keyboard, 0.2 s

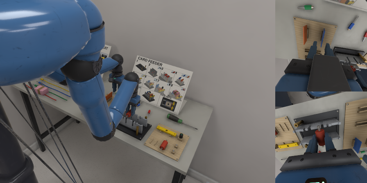R -2 743 862, 0 100 0, -86 0 51, 26. L -96 739 1065, 0 100 0, 86 0 -51, 30. Base. Camera 855, 3 57 82, 100 -5 0

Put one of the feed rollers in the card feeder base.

R> a6 f6 w5 x26
